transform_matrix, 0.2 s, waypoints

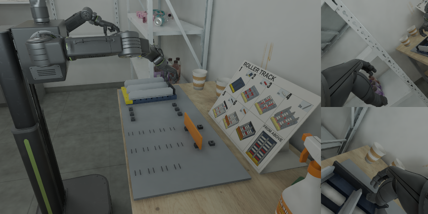R 640 21 83, 4 -1 -100, 100 -3 4, 20, tips 13 23 105, 20 56 105, 6 55 106, -8 34 53, -18 33 47. L 378 436 278, 30 -1 -95, -95 1 -30, 63, tips 12 -1 104, 20 -77 105, 5 -77 106, -8 -34 56, -18 -33 50. Base. Camera 252 -1100 541, 25 85 -46, 96 -28 0
right matrix: 0.032 0.999 0.038 0.640 0.999 -0.031 -0.015 0.021 -0.013 0.038 -0.999 0.083; gripper: 0.020; thumb: 0.013 0.023 0.105; index: 0.020 0.056 0.105; middle: 0.006 0.055 0.106; ring: -0.008 0.034 0.053; little: -0.018 0.033 0.047
left matrix: -0.013 -0.952 0.305 0.378 -1.000 0.011 -0.006 0.436 0.002 -0.305 -0.952 0.278; gripper: 0.063; thumb: 0.012 -0.001 0.104; index: 0.020 -0.077 0.105; middle: 0.005 -0.077 0.106; ring: -0.008 -0.034 0.056; little: -0.018 -0.033 0.050
base: 0.000 0.000 0.000

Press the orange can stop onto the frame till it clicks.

right matrix: 0.041 0.999 0.036 0.625 0.999 -0.040 -0.013 -0.098 -0.011 0.036 -0.999 0.108; gripper: 0.025; thumb: 0.013 0.020 0.105; index: 0.020 0.057 0.105; middle: 0.005 0.058 0.105; ring: -0.008 0.034 0.056; little: -0.017 0.033 0.048
left matrix: -0.012 -0.953 0.303 0.378 -1.000 0.010 -0.008 0.435 0.004 -0.303 -0.953 0.279; thumb: 0.013 -0.001 0.104; index: 0.020 -0.078 0.105; ring: -0.008 -0.034 0.055
